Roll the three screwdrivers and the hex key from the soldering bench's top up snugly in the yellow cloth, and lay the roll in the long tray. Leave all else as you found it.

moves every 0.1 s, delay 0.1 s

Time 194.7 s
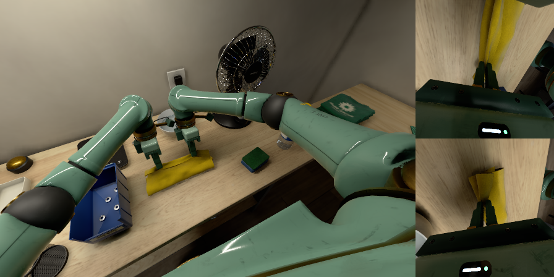C550 R487629336513595472540469414007e548568328 L458627322513595472540469414004e426578269 E475550

R501493500502500500500 L499493499501500501500
R500491500502500501500 L498491499502500501500
R500490500502500501500 L499491498502501501500
R501490500502500500500 L499491498502501501500
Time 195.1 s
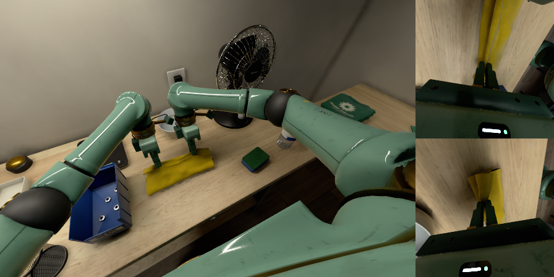C550 R487625336512596475540472413007e550566329 L457624322512596474540472413004e424578269 E475550

R501492501502500500500 L499491500502500501500
R500493501502500501500 L499492502
R499494504502500501500 L498494503501500501500
R498494507502500501500 L497495505502500501500
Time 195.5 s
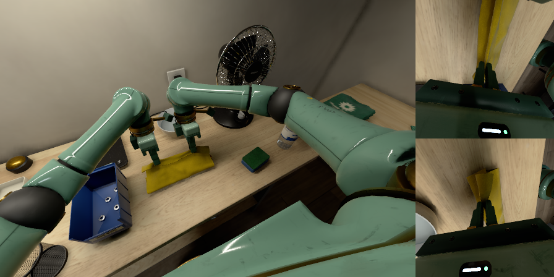C550 R487622337511597478541475412007e551564329 L457621323511597477540474412004e422576269 E475550

R497495509502500500500 L495495507502500501500
R497497510502500500500 L494496509501500501500
R496498511502500501500 L494497510501500502500
R496498510 L495498510502500502500
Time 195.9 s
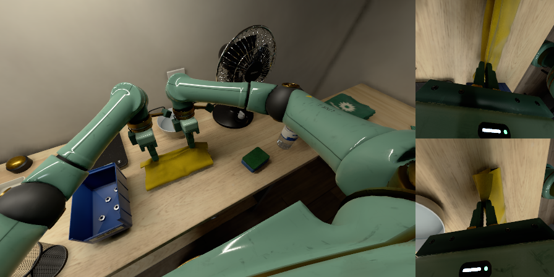C550 R485621341509598480541478411007e549563329 L455619326510597479541477412004e424574271 E475550

R497499507501500500500 L496498508
R498499505 L497499505
hold
R500499501501500500500
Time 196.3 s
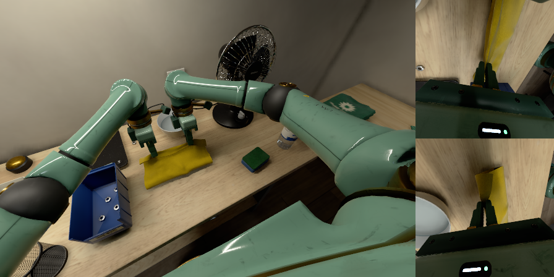C550 R484621344509598481541479411007e547563329 L454619329509598480541478411004e425573272 E475550

hold
hold
hold
hold
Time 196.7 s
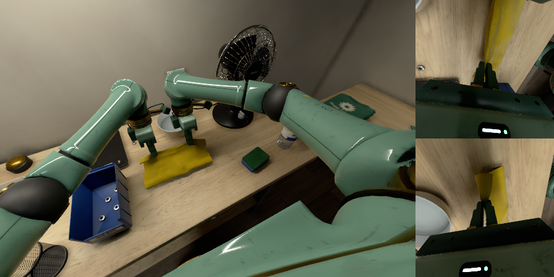C550 R484620344509598481541479411007e547563329 L454619329509598480541478411004e425573272 E475550

hold
hold
R501500500
hold
